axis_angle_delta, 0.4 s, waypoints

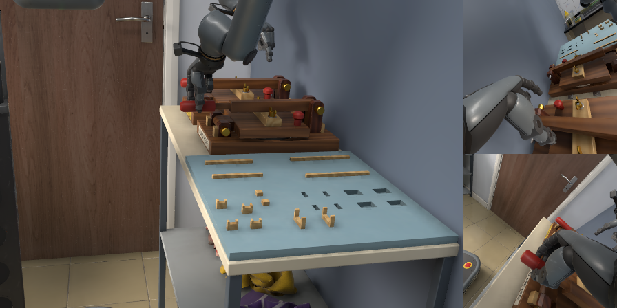R 377 23 906, 0 0 -100, 14 99 0, 21, tips 17 27 123, 25 65 124, 6 65 124, -14 43 56. L 652 235 979, 8 -19 -98, -38 90 -21, 56, tips 17 3 124, 28 -95 125, 6 -44 75, -13 -41 66. Base. Camera -91 -1167 1246, 41 85 -34, 91 -41 6

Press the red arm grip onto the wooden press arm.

right position: 0.9 -0.2 0.1; rotation: 0.21 0.24 -0.95 0.1; gripper: 0.6; thumb: 0.6 3.9 -1.8; index: -0.2 -1.8 -0.7; middle: 0.0 -1.9 -0.9; ring: 0.0 0.0 0.0
left position: 0.0 0.0 0.0; gripper: 5.6; thumb: 0.1 -0.1 0.0; index: 0.0 -0.1 0.0; middle: 0.0 0.0 0.0; ring: 0.0 0.0 0.0
base: 0.0 0.0 0.0
